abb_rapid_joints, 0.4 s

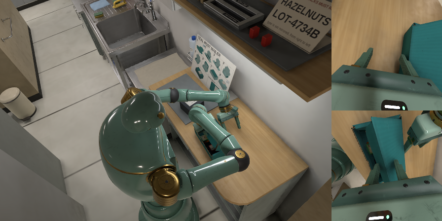R joints 85 2 -91 107 101 -117 51, 381 62 132, 30 1 -95, 95 3 30, 40. L joints 51 25 -49 78 104 -85 -30, 528 64 50, 3 -64 -77, -100 -4 0, 75. Torso joints 369. Base. Camera 71 -570 1212, 10 63 -77, 93 -34 -16
T_ROB_R: MoveAbsJ [84.7,2.4,-91.3,106.7,101.2,-117.1,50.8], vmax, fine, tool0;
T_ROB_R: g_MoveTo 40.4;
T_ROB_L: MoveAbsJ [51.2,24.7,-49.5,78.3,103.9,-84.6,-30.3], vmax, fine, tool0;
T_ROB_L: g_MoveTo 74.7;
Set_torso [368.5];
Set_base [0.0,0.0,0.0];

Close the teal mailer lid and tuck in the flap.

T_ROB_R: MoveAbsJ [83.1,-1.4,-105.2,115.1,82.9,-122.3,69.2], vmax, fine, tool0;
T_ROB_R: g_MoveTo 44.4;
T_ROB_L: MoveAbsJ [51.1,24.6,-49.6,78.4,103.7,-84.4,-30.2], vmax, fine, tool0;
T_ROB_L: g_MoveTo 75.4;
Set_base [-0.1,0.0,0.0];
